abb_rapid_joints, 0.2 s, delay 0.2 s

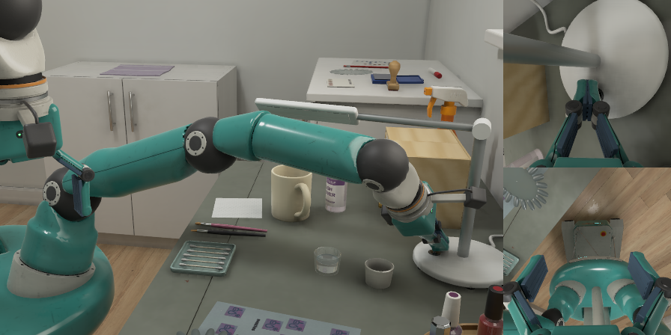R joints -39 45 39 -16 108 36, 480 33 935, 0 0 -100, 0 -100 0, 96. L joints 21 51 35 -61 74 15, 587 630 780, -1 69 -72, 48 -63 -61, 0. Torso joints 274. Camera 1049 -83 1189, -77 55 -33, 58 81 0
T_ROB_R: MoveAbsJ [-39.4,45.1,39.5,-16.1,107.8,36.1], vmax, fine, tool0;
T_ROB_R: g_MoveTo 96.0;
T_ROB_L: MoveAbsJ [20.9,51.1,34.8,-61.5,73.6,15.4], vmax, fine, tool0;
T_ROB_L: g_MoveTo 0.0;
Set_torso [274.3];

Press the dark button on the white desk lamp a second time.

T_ROB_L: MoveAbsJ [21.0,51.1,35.1,-61.5,73.4,15.6], vmax, fine, tool0;
T_ROB_L: g_MoveTo 0.2;
